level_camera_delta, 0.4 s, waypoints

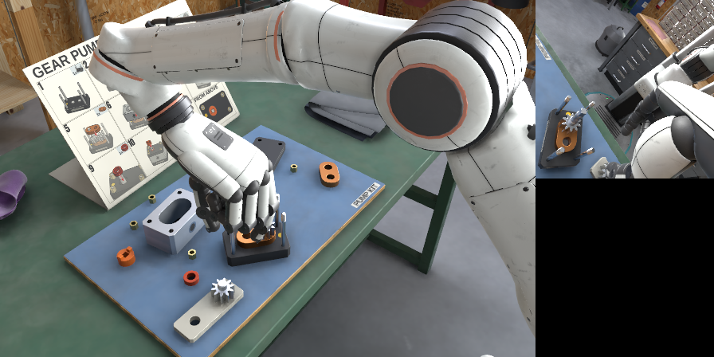R -54 568 562, -3 99 -11, 95 -1 -30, 30, tips 21 31 177, 21 102 178, 9 62 105, -14 57 94, -30 55 85. Base. Camera 708, 0 64 77, 100 0 0

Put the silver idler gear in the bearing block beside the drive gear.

R483519470492532504499t500500500i500499500m500500501r500500500l500501500
